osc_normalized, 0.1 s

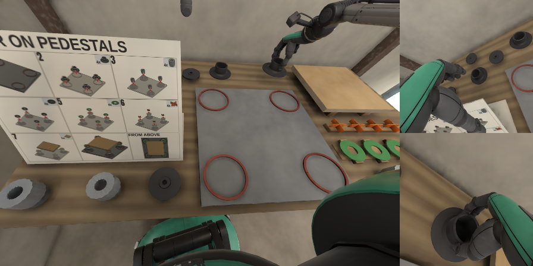R 655 -522 83, 0 0 -100, 97 -24 0, 51, tips 15 14 124, 25 79 125, 6 81 125, -10 43 56, -22 41 51. L 492 -72 316, 0 0 -100, -100 0 0, 96, tips 15 12 123, 21 -106 124, 4 -106 125, -13 -107 122, -28 -104 102. Base. Head -16 41. Camera 199 -23 372, 51 -20 -83, -26 -96 8

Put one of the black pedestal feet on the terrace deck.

[-0.107, 0.014, -0.001, -0.003, -0.008, 0.047, 0.24, 0.000, 0.000, 0.000, 0.000, 0.000, 0.000, 0.000, 0.000, 0.000, 0.000, 0.000, 0.000, 0.000, 0.000, 0.000, 0.000, 0.000, 0.000, 0.000, 0.000, 0.000, -1.00, 0.000, 0.000, 0.000, 0.000, 0.000, 0.000, 0.000, 0.000, 0.000, 0.000, 0.000, 0.000, 0.000, 0.000, 0.000, 0.000, 0.000, 0.000, 0.000, 0.000]
